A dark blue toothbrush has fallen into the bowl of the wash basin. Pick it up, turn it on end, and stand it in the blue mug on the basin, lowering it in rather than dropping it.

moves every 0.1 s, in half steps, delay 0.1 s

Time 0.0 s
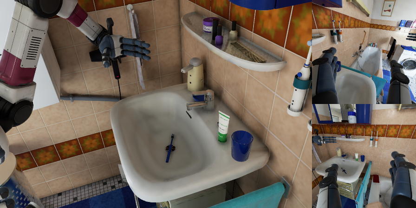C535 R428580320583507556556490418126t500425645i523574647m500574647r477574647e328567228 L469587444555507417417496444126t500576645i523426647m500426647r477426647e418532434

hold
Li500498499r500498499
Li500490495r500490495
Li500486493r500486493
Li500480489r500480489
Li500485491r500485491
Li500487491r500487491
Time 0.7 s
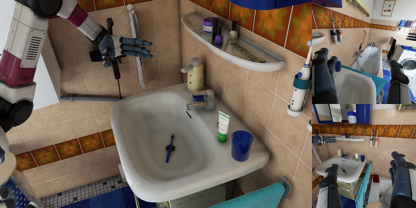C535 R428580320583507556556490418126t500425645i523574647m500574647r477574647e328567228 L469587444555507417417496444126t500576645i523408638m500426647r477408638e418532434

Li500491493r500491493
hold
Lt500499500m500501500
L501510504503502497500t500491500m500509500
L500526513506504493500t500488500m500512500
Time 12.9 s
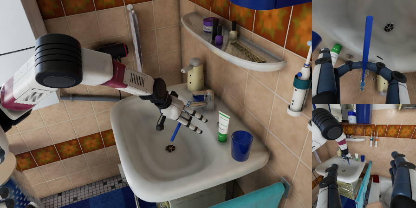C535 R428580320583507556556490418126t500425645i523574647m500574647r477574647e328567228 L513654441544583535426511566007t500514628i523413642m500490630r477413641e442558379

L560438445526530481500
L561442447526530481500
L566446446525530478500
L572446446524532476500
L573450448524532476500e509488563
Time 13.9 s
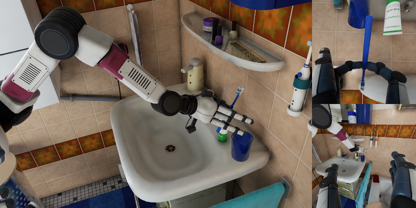C535 R428580320583507556556490418126t500425645i523574647m500574647r477574647e328567228 L551626413589538526474494596007t500514628i523413642m500490630r477413641e441548398

L564502487514522481500
L551510496510516486500
L537512500507510492500
L526512503
L515508504e511516512
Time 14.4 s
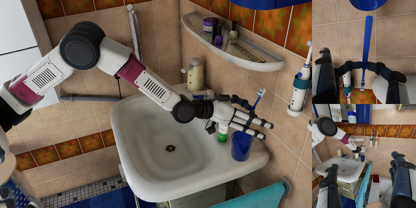C535 R428580320583507556556490418126t500425645i523574647m500574647r477574647e328567228 L566626410596524516487487598007t500514628i523413642m500490630r477413641e450558404

hold
hold
hold
hold
L498516501497502497500
L495532503495502494500
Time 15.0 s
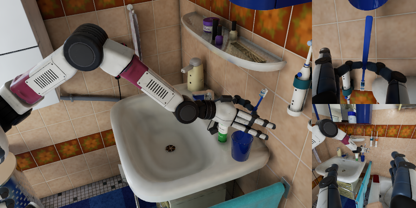C535 R428580320583507556556490418126t500425645i523574647m500574647r477574647e328567228 L567627411596524515487487598007t500514628i523413642m500490630r477413641e451560405

L493550504492502491500
L491560502491502489500
L489562501491502489500
L490562499491502489500
L490558499491500489500
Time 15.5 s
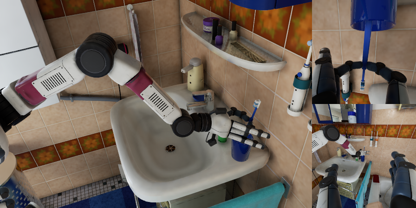C535 R428580320583507556556490418126t500425645i523574647m500574647r477574647e328567228 L565639411598518512488495599007t500514628i523413642m500490630r477413641e456569409

L492552498492500491500e518546511
L494540498
L498532499501502498500
L499520498
L500514500
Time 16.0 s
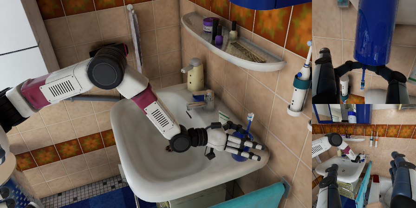C535 R428580320583507556556490418126t500425645i523574647m500574647r477574647e328567228 L563652411599513511489501599007t500514628i523413642m500490630r477413641e460580411

L500510500
L500506500
hold
hold
Lt500497498m500506497
Lt500500499i500499500m500501500
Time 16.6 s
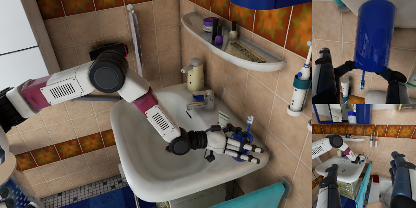C535 R428580320583507556556490418126t500425645i523574647m500574647r477574647e328567228 L563654411599512511489500599007t500514628i523413642m500490630r477413641e461582411

Lt500502500m500499500
Lt500503500m500497500
Lt500504500m500495500
Lt500508500i500495497m500490500r500495497
Lt500506500i500490493r500492494
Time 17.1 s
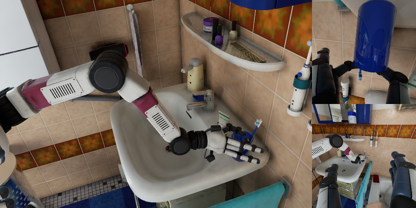C535 R428580320583507556556490418126t500425645i523574647m500574647r477574647e328567228 L563654411599512511489500599013t500517628i523413641m500486630r477413641e461582411

Li500490493r500492494
Lt500502501r500492494
Li500496496r500491493
Li500495495
Lr500496496
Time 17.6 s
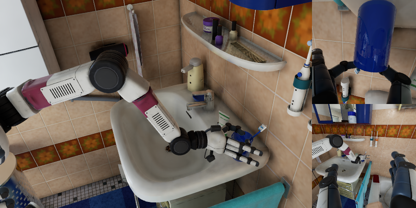C535 R428580320583507556556490418126t500425645i523574647m500574647r477574647e328567228 L563654411599512511489500599026t500523629i523402633m500479630r477400632e461582411

L498498499i500496497
L494496498r500498498
L484490497r500496496
L470482495r500496496
L454474495r500497498
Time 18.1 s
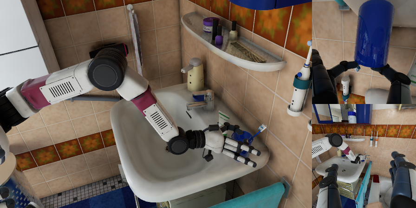C535 R428580320583507556556490418126t500425645i523574647m500574647r477574647e328567228 L561653410599512511489500599026t500523629i523397629m500479630r477400631e460580411

L440466493
L428458491t500508500m500491500
L420454489t500513504m500483508e468434509
L422456490t500516508
L429462492
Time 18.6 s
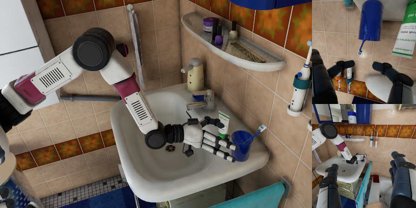C535 R428580320583507556556490418126t500425645i523574647m500574647r477574647e328567228 L543642408599513511489501599045t500531631i523398629m500468635r477398629e454565412

L448470493
L466480494
L482490499
L492496500
hold
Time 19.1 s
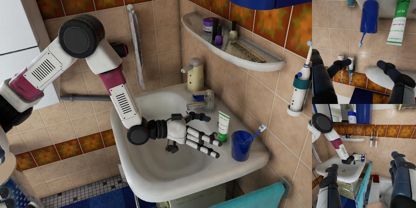C535 R428580320583507556556490418126t500425645i523574647m500574647r477574647e328567228 L532637407599513511489501599060t500540638i523398629m500463638r477398629e448555412

hold
hold
hold
hold
hold
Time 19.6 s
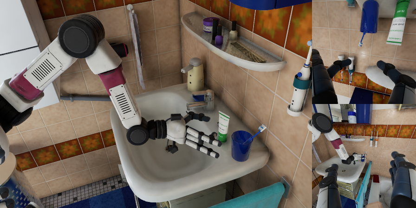C535 R428580320583507556556490418126t500425645i523574647m500574647r477574647e328567228 L532636407599512511489501599060t500540637i523398629m500463638r477398629e448555412

hold
hold
hold
hold
hold
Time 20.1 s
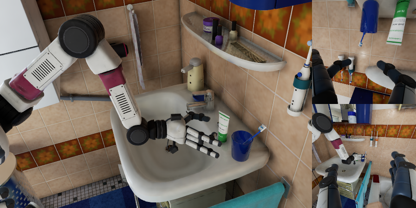C535 R428580320583507556556490418126t500425645i523574647m500574647r477574647e328567228 L532636407599512511489500599060t500540637i523398629m500463638r477398629e448555412

done
